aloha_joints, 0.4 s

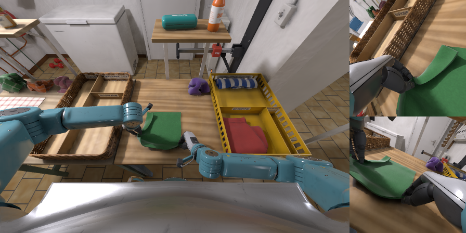R joints 31 35 -85 126 -14 -74 100, 323 -30 24, 8 37 -93, 100 -3 8, 0, tips 14 39 125, 20 51 126, 4 50 127. L joints 64 39 -93 113 46 -98 148, 386 189 25, -9 -24 -97, -34 -91 26, 6, tips 14 -37 124, 21 -57 125, 4 -58 125. Torso joints 339. Base. Head 0 57. Camera 127 0 581, 54 0 -84, 0 -100 0
[1.124, 0.678, -1.618, 1.972, 0.809, -1.715, 2.578, 0.06, 0.014, -0.037, 0.124, 0.021, -0.057, 0.125, 0.004, -0.058, 0.125, 0.548, 0.612, -1.478, 2.202, -0.245, -1.288, 1.751, 0.00, 0.014, 0.039, 0.125, 0.020, 0.051, 0.126, 0.004, 0.050, 0.127, 0.339, 0.000, 0.000, 0.000, 0.001, 1.000]

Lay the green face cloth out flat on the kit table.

[1.135, 0.558, -1.711, 1.899, 0.717, -1.903, 2.688, 0.26, 0.015, -0.027, 0.125, 0.021, -0.066, 0.125, 0.004, -0.066, 0.125, 0.545, 0.612, -1.480, 2.194, -0.246, -1.280, 1.754, 0.00, 0.017, 0.062, 0.117, 0.020, 0.035, 0.120, 0.005, 0.042, 0.122, 0.340, 0.000, 0.000, 0.000, 0.001, 1.000]
